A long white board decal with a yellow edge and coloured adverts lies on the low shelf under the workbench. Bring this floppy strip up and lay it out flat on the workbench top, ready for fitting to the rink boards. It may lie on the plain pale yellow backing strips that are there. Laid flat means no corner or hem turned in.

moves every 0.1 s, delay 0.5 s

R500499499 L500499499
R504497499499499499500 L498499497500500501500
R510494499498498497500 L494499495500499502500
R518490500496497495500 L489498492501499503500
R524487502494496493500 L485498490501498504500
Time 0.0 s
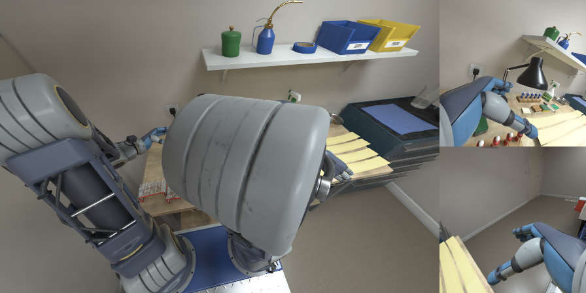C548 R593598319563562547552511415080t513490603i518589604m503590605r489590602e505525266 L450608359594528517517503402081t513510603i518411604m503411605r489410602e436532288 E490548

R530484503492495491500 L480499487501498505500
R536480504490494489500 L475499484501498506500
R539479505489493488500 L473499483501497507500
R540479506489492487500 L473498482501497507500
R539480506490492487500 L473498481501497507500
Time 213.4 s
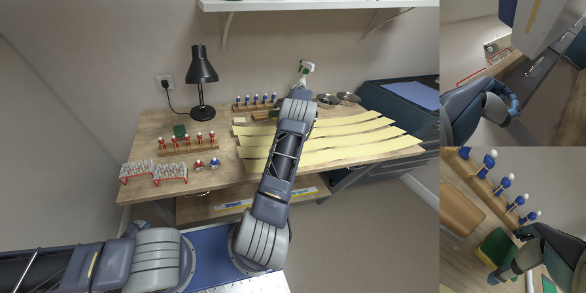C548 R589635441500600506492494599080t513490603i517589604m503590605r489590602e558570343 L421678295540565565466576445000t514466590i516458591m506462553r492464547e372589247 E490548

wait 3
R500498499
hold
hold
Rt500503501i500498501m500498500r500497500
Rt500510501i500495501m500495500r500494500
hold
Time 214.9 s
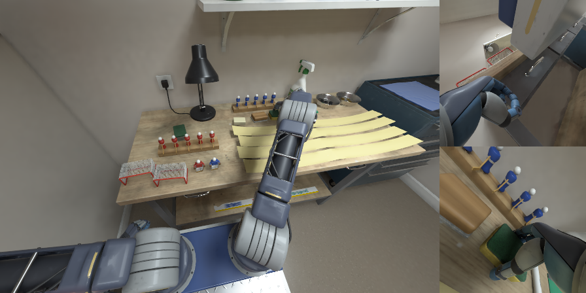C548 R591638442500600506491494599072t513499604i517583605m503585605r489584602e561571344 L424678294540565565467576445000t514466590i516458591m506462553r492464547e376589246 E490548

Rt499506500i500496500m500495500r500494500
Ri500496500m500495500r500494500
Ri500495500m500495500
Rt500505500i500495500m500495500r500495500
Rt500501500i500495500m500495500r500495500
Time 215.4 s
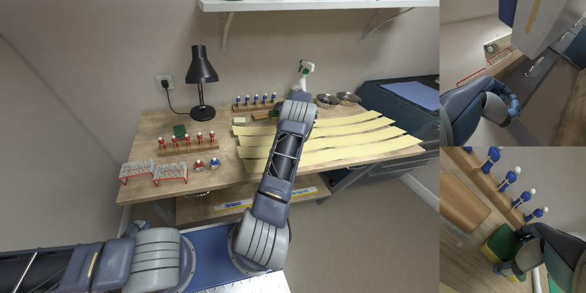C548 R591638442500600506491495599059t513506604i518578605m503578605r489576602e561571344 L424678294540565565467576445000t514466590i516458591m506462553r492464547e376589246 E490548

Ri500495500m500495500r500495500
Rt500501500i500495500m500495500r500495500
Rt500501500i500495500m500495500r500498500
Ri500495500m500494499r500501500
Ri500495500
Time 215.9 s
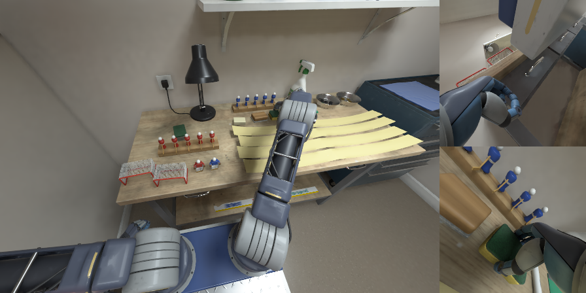C548 R591638442500600506491495599054t513506604i518573605m503572606r489571602e561571344 L424678294540565565467576445000t514466590i516458591m506462553r492464547e376589246 E490548

Ri500495500m500494500
Ri500495500
Ri500495500m500495500
Ri500495500m500494500
Ri500494499m500494499
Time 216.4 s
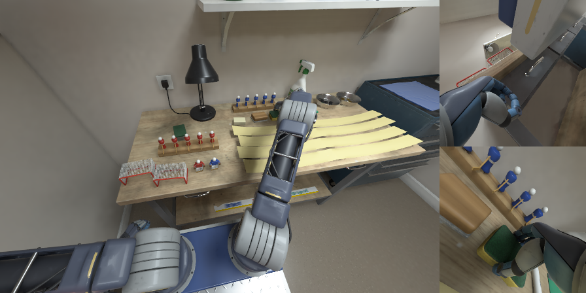C548 R591638442500600506491494599052t513502604i517568605m503567605r489569602e561571344 L424678294540565565467576445000t514466590i516458591m506462553r492464547e376589246 E490548

Rm500493499
Ri500494500m500493499
Rt500503500
Ri500495500m500493499
Ri500492499m500493499
